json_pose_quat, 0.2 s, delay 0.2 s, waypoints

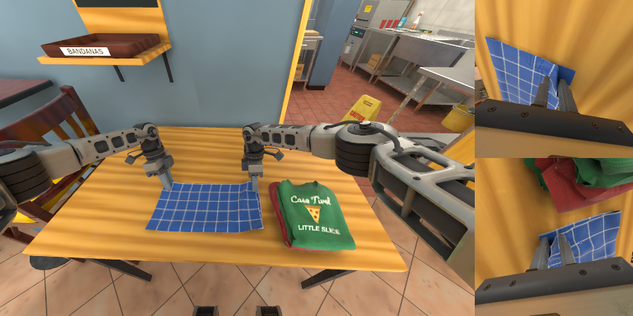R 470 -65 20, -33 -6 -94, -94 0 33, 20. L 475 258 23, -33 -19 -93, 94 -3 -33, 18. Base. Head 0 45. Camera 121 0 521, 71 0 -71, 0 -100 0
{"right": {"position": [0.470, -0.065, 0.020], "rotation": [0.137, 0.701, -0.693, -0.098], "gripper": 0.020}, "left": {"position": [0.475, 0.258, 0.023], "rotation": [0.048, -0.692, -0.696, 0.187], "gripper": 0.018}, "base": [0.000, 0.000, 0.000], "head": [-0.001, 0.786]}

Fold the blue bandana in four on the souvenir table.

{"right": {"position": [0.482, -0.065, 0.020], "rotation": [0.100, 0.706, -0.697, -0.072]}, "left": {"position": [0.487, 0.260, 0.023], "rotation": [0.020, -0.697, -0.700, 0.153], "gripper": 0.023}}
